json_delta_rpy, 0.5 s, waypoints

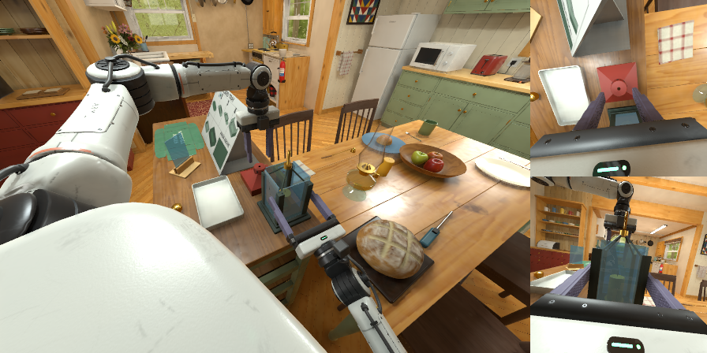R 439 259 110, 33 93 17, 94 -33 0, 112. L 494 450 133, 0 0 -100, 95 -32 0, 64. Base. Head 45 41. Camera 130 59 502, 53 53 -66, 70 -71 0

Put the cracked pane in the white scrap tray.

{"right": {"position": {"x": -0.2, "y": 0.1, "z": 0.1}, "grip": 0.82}, "left": {"position": {"x": -8.3, "y": -6.9, "z": 47.8}, "rotation": {"roll": -0.2, "pitch": 0.0, "yaw": 0.0}, "grip": 0.16}, "base": {"forward": 0.0, "left": 0.1, "turn_left": 0.0}, "head": {"pan": -0.1, "tilt": 0.0}}
